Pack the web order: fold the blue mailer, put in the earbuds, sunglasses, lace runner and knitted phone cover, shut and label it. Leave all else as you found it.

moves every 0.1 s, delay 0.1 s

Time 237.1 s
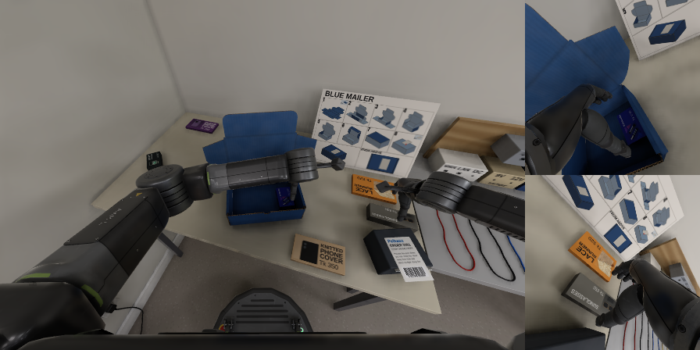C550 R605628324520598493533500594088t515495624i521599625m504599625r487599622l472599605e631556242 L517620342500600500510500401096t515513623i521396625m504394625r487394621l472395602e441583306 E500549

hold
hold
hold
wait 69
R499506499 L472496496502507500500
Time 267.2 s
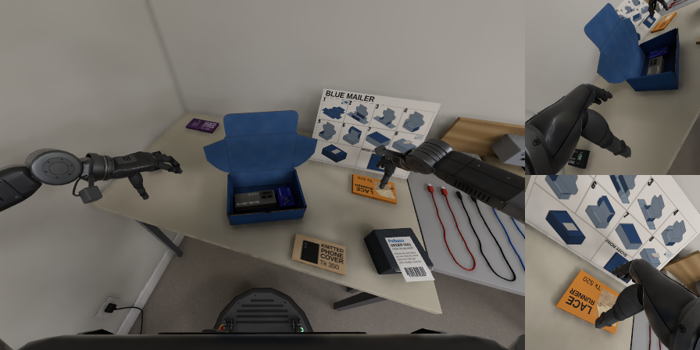C550 R606629356500600500532500595094t515493624i521601626m504601625r487602621l472600605e626565261 L420608331515598515431521430096t515513623i521396625m504394625r487394621l472395602e358554241 E500549

Rt500493498i501509496m500505499r500502500l500501499
Rt500484493i500517492m500514494r500509496l499506497
Rt500477487i500526484m500520489r500519490l498514491
Rt502479485i500523483m500520487r500522487l497522483
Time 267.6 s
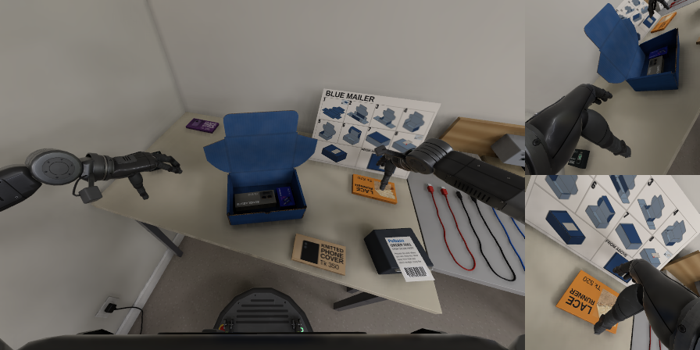C550 R606629356500600500532500595096t515481620i521610622m504610622r487607619l472602604e626565261 L420608331515598515431521430096t515513623i521396625m504394625r487394621l472395602e358554241 E500549

Rt499487489i500514488l498520482
Ri500507494m500510493r500510493
Rr500506495
Rt501499499l500502498
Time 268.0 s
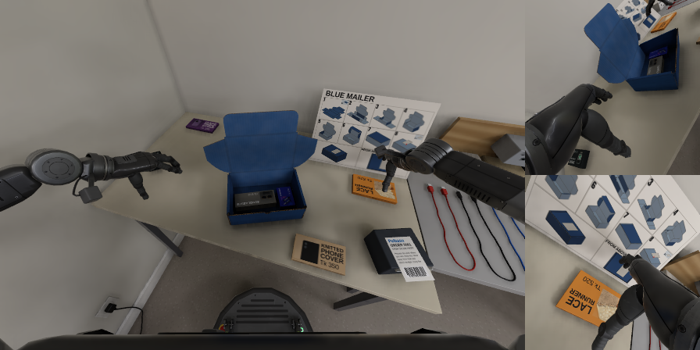C550 R606629356500600500532500595096t514465607i521629608m504629609r487628607l470624585e626565261 L420608331515598515431521430096t515513623i521396625m504394625r487394621l472395602e358554241 E500549

Rt501499499
hold
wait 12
R500512500t500502502i500496503m501498502r500498502l501497503
R500524499500501500500t500508507i500490508m501492507r500493507l502493508
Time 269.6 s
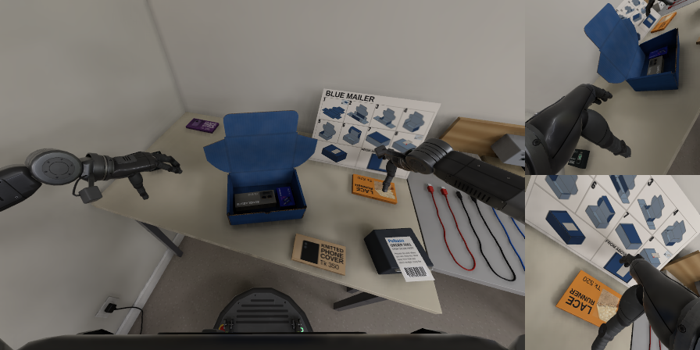C550 R606629356500600500532500595096t515464606i521630608m503631608r487630604l470624584e626565261 L420608331515598515431521430096t515513623i521396625m504394625r487394621l472395602e358554241 E500549

R500532499t500512509i500487510m500488510r500489510l502495506
R500529500500501500500t500511508i500494505m500489509r500489509l501495505
R499524499i500495503m500494504r500494504l500496503
R500517499t500499500m500500499r500497502
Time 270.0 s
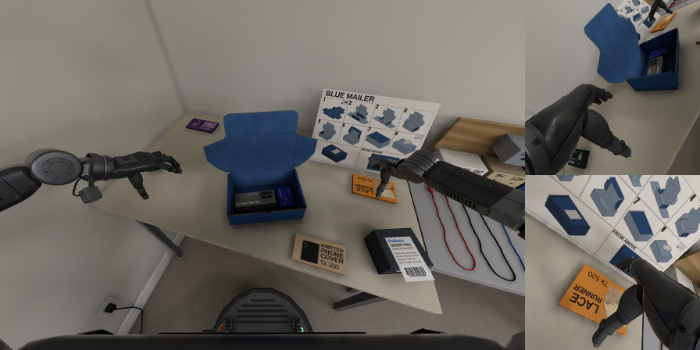C550 R606640356500600500533500594096t515474615i521619617m504620618r487620614l472617593e624569262 L420608331515598515431521430096t515513623i521396625m504394625r487394621l472395602e358554241 E500549

R500514500t500499499i500494503m500499499e498501503
R500512500t500497498i501499501m500499501e498501503
R500507500t500502501
Rt500504502i500499501m500500501
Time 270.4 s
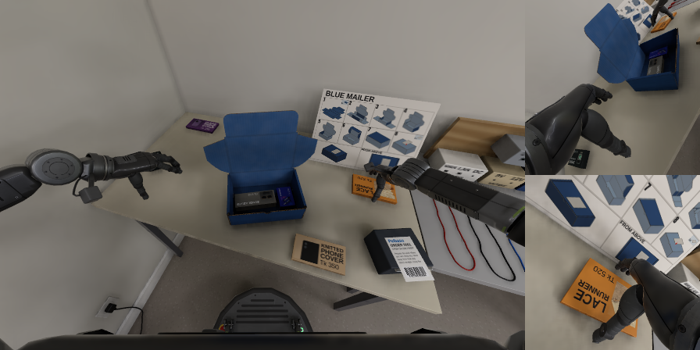C550 R606647356500600500534500594096t515475616i521614619m504618618r487617616l472614595e623571264 L420608331515598515431521430096t515513623i521396625m504394625r487394621l472395602e358554241 E500549

Rt500501501i500501500m500499501
Rt500501500
Ri500501499
hold
hold
